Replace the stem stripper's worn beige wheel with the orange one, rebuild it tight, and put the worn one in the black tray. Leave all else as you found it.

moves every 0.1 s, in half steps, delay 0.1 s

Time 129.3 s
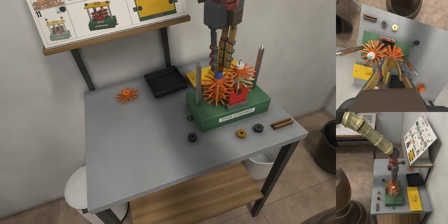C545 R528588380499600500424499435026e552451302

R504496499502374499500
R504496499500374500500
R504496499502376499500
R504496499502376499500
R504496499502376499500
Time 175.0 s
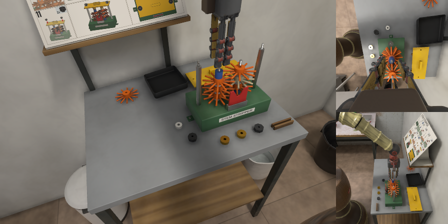C545 R528582381499600501469499595039e552448299

R503554497
R501536497
R503518497500500500500
hold
hold
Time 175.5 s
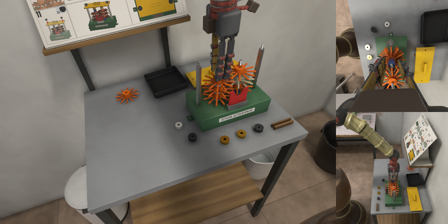C545 R528593381500600501469499595039e551453305

R502496499
R502496499500500500473
hold
hold
hold
hold
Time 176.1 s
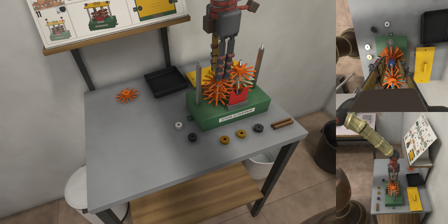C545 R528593381500600501469499595039e551453305

hold
hold
hold
hold
hold
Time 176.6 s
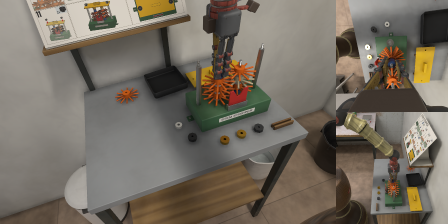C545 R528593381500600501469499595022e551453305

hold
hold
R502494499
R504482499
R504466499
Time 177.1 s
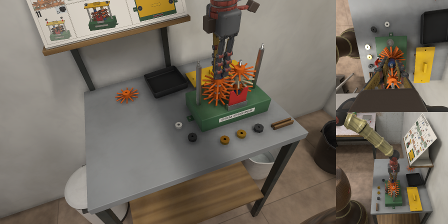C545 R528593381500600501469499595021e551453305

R503454497
R503452497
R501458497
R502464499
R502478499
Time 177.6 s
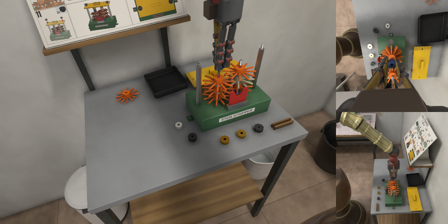C545 R528583381500600501469499595021e552449300

hold
hold
hold
R501466497
R498438494
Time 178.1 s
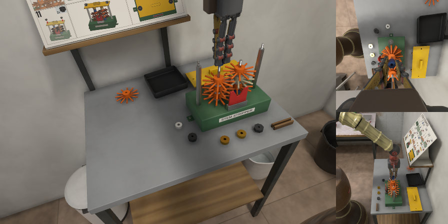C545 R528581381500600501469500595021e552448299

R486418490
R470424482
R447452477
R430486473
R418522469
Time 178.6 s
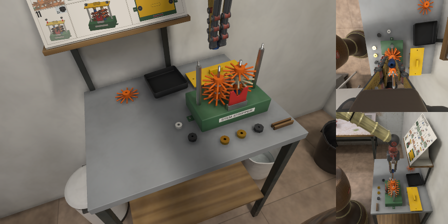C545 R522565378500600501469499595021e552442291

R414542464
R414556464
R419564466
R427574472
R436582473
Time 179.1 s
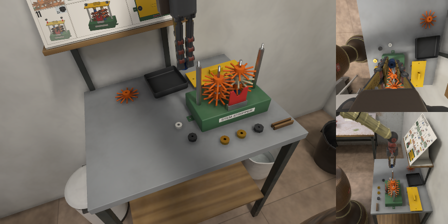C545 R500577370501600500469500595021e541447293

R446592475
R453600477
R461602482
R469602486
R479604491
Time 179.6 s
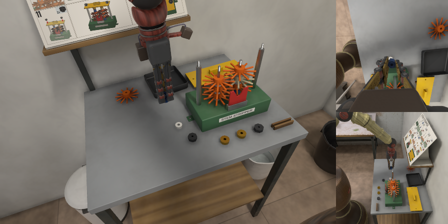C545 R485601365501600500469500595021e528459301

R487602494
R495590498
R498572501
R502550499
R504530499
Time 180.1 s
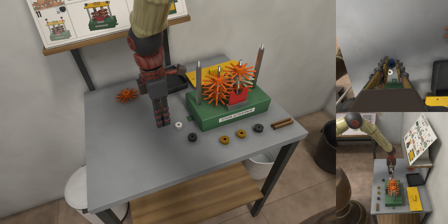C545 R481625364501600500469500595021e520474309

R504510499
hold
hold
hold
R502498499500500500518
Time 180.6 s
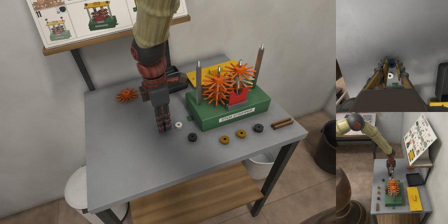C545 R481630364500600501469499595021e519477310

hold
hold
hold
hold
hold
hold
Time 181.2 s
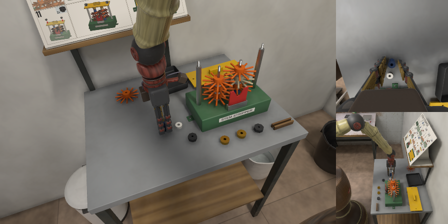C545 R481630364500600501469500595040e519477311

hold
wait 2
R502472499
R502444499500500500504
R509412501
R520400501500500500500
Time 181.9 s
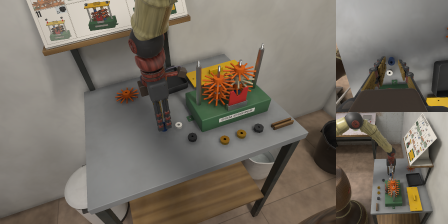C545 R481623364500600501469499595039e520474309

R534394511
R549398518500500500503
R562404524
R572410526
R578422526
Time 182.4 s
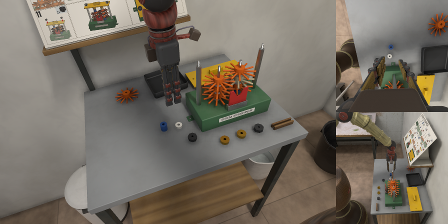C545 R492598368499600502469498595043e532458301

R585430526
R590438528499500498505
R594440533
R599446535
R601450537499500498503
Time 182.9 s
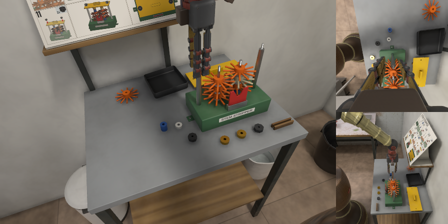C545 R514582375499600501469498595043e545449297

R604456533
R604466531
R599486529
R586508530
R562538524
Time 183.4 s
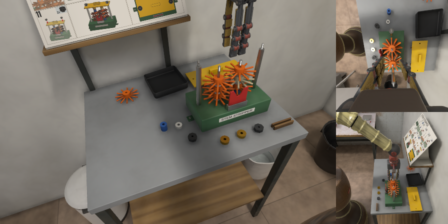C545 R539574384499600501469499595046e557445297

R539560513
R518570504
R507566497
R501550497
R501536497500500500505
